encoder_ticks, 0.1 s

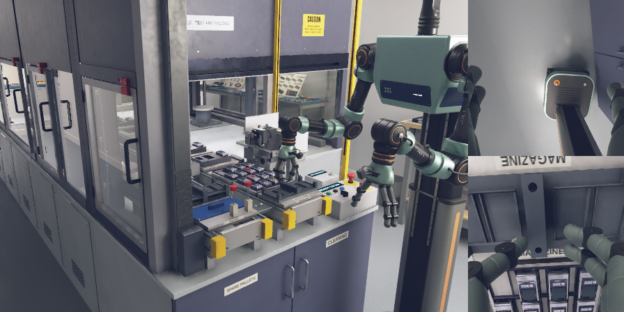R joints -5 20 109 20 -101 -9, 392 -320 225, 2 0 -100, 96 27 2, 37, tips 0 -28 145, 12 26 146, -12 26 146. L joints 2 -2 120 -3 -114 89, 426 231 310, 13 0 -99, 2 -100 0, 126, tips 0 75 145, 12 -74 147, -12 -74 147. Torso joints 931. Base. Camera 1206 1063 798, -37 -88 -29, -92 39 0
1989,2271,3290,2274,895,1944,37,0,-28,145,12,26,146,-12,26,146,2072,2020,3412,2013,747,3065,126,0,75,145,12,-74,147,-12,-74,147,931,0,0,2048

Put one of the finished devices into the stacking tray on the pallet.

2074,2317,3182,2322,909,1915,37,0,-28,146,12,27,146,-12,27,146,2072,2020,3410,2013,747,3065,126,0,75,145,12,-74,147,-12,-74,147,931,0,0,2048
